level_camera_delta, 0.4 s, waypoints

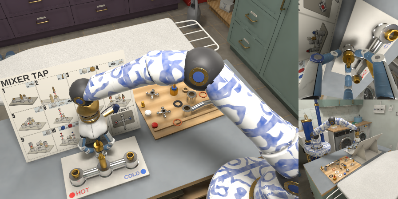R -191 783 525, 0 100 0, 20 0 -98, 40, tips 0 -28 147, 24 14 146, -24 14 147. Base. Camera 853, -2 73 68, 100 3 0

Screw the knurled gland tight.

R500500500500500500489t500505500i496498500m505497500
